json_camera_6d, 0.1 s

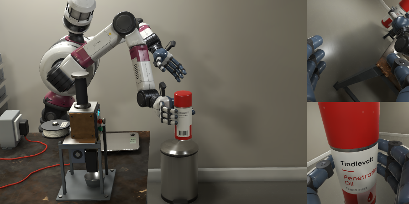R 105 45 1721, 54 26 -80, -84 20 -50, 59, tips 0 -42 145, 23 35 147, 0 35 147, -23 35 147. L 82 -135 2138, 38 66 -64, -72 -22 -66, 100, tips 0 56 146, 23 -61 147, 0 -61 147, -23 -61 147. Camera 761, -2 -95 -33
{"right": {"position": [0.105, 0.045, 1.721], "rotation": [-0.025, -0.945, -0.326, -0.842, 0.196, -0.503], "gripper": 0.059, "thumb": [0.000, -0.042, 0.145], "index": [0.023, 0.035, 0.147], "middle": [0.000, 0.035, 0.147], "ring": [-0.023, 0.035, 0.147]}, "left": {"position": [0.082, -0.135, 2.138], "rotation": [0.578, -0.714, -0.394, -0.721, -0.222, -0.656], "gripper": 0.100, "thumb": [0.000, 0.056, 0.146], "index": [0.023, -0.061, 0.147], "middle": [0.000, -0.061, 0.147], "ring": [-0.023, -0.061, 0.147]}}

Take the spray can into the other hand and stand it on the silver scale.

{"right": {"position": [0.116, 0.030, 1.756], "rotation": [-0.025, -0.945, -0.327, -0.781, 0.222, -0.584], "gripper": 0.044, "thumb": [0.000, -0.015, 0.139], "index": [0.023, 0.019, 0.144], "middle": [0.000, 0.019, 0.144], "ring": [-0.023, 0.019, 0.144]}, "left": {"position": [0.097, -0.123, 2.138], "rotation": [0.495, -0.780, -0.384, -0.802, -0.240, -0.547], "gripper": 0.097, "thumb": [0.000, 0.054, 0.146], "index": [0.023, -0.058, 0.148], "middle": [0.000, -0.058, 0.148], "ring": [-0.023, -0.058, 0.148]}}
